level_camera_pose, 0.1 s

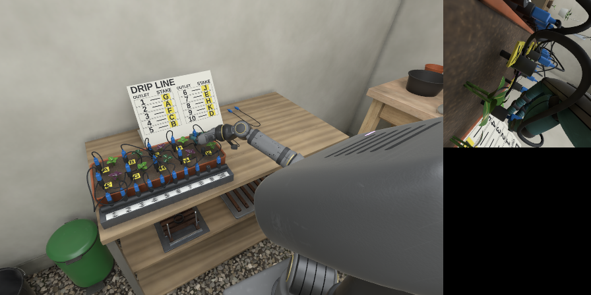R -107 578 788, -57 37 73, -79 0 -61, 5, tips 4 28 104, 18 45 106, 1 48 106. Base. Camera 1544, 0 63 78, 100 0 0
R473645447443537573421500439005t500500500i500500500m500500500 B500500500

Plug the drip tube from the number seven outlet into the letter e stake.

R473645448443537573421500439000t511530487i498481490m504487494
